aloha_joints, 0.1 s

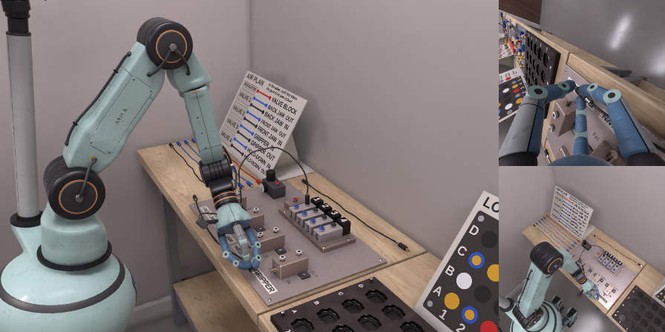R joints 9 25 135 -77 50 -6, 265 -242 35, -17 -75 -64, 29 59 -76, 13, tips 0 -20 147, 3 1 144, -19 9 150. Torso joints 255. Camera -279 -1015 755, 53 73 -44, 81 -59 -2
[0.160, 0.440, 2.360, -1.340, 0.875, -0.100, 0.09, 0.000, -0.020, 0.147, 0.003, 0.001, 0.144, -0.019, 0.009, 0.150, 0.255]

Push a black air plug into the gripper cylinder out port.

[0.154, 0.421, 2.354, -1.307, 0.884, -0.156, 0.00, 0.000, -0.020, 0.147, -0.005, 0.002, 0.140, -0.010, 0.006, 0.147, 0.255]
